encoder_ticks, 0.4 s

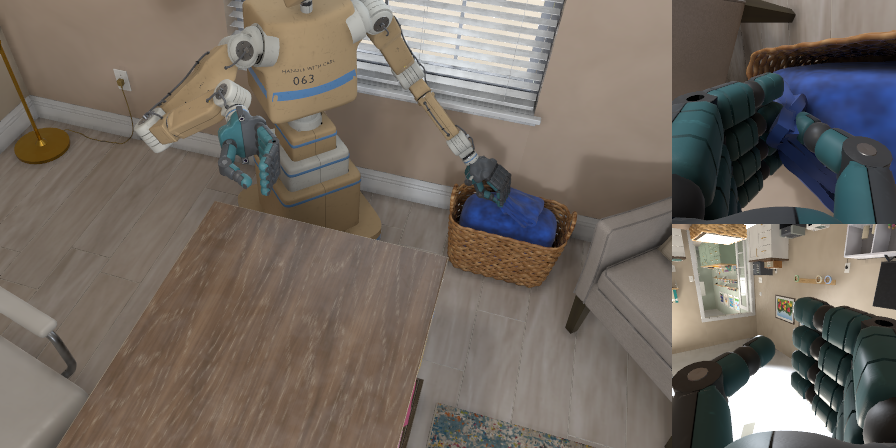R joints 39 69 119 28 -69 -43, 685 -426 1143, 98 -18 -13, 18 98 0, 17, tips 0 -23 180, 43 20 184, 14 20 184, -14 20 184, -43 20 184. L joints -5 31 70 -7 -19 58, 450 609 409, 64 38 -66, -52 -42 -75, 3, tips 0 18 179, 43 -11 183, 14 -11 183, -14 -11 183, -43 -11 183. Torso joints 324. Camera 1728 -751 2145, -61 31 -73, 45 89 0
2494,2832,3396,2364,1268,1558,17,0,-23,180,43,20,184,14,20,184,-14,20,184,-43,20,184,1988,2402,2841,1963,1828,2713,3,0,18,179,43,-11,183,14,-11,183,-14,-11,183,-43,-11,183,324

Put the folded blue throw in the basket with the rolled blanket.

2494,2832,3396,2364,1269,1558,17,0,-24,180,43,19,184,14,20,184,-14,21,184,-43,19,184,1958,2390,2860,1923,1847,2715,1,0,7,175,43,-5,181,14,-5,181,-14,-5,181,-43,-5,181,324
